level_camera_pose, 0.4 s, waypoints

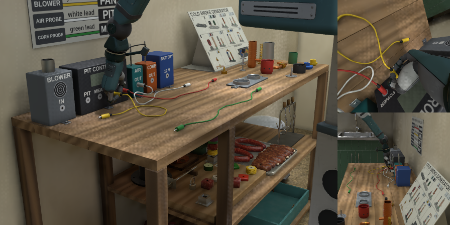R -174 354 1308, 9 76 65, -47 60 -64, 1, tips 17 35 106, 19 57 108, 7 46 62. Base. Camera 1192, -1 30 95, 100 2 0
R457589577509576565453560436001t500500500i500500500m500500500 B500500500

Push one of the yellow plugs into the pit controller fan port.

R455589578509576565453560436000t500507497i500492495
